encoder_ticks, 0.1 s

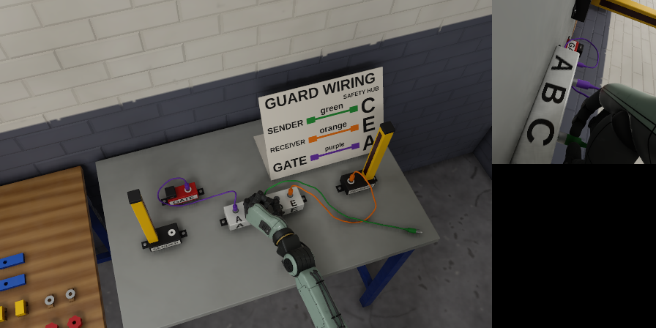R joints 40 10 88 18 -14 -88, 612 -457 70, 30 -91 -28, 95 25 21, 0, tips 22 41 129, 27 68 131, 8 54 75, -13 52 68. Torso joints 650. Base. Camera 343 186 1376, 24 -47 -85, -89 -45 -1
2500,2157,3049,2253,1886,1044,0,22,41,129,27,68,131,8,54,75,-13,52,68,650,0,0,2048

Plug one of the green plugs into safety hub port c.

2499,2157,3038,2260,1890,1036,0,27,55,122,27,55,124,8,54,75,-13,52,68,649,0,0,2048
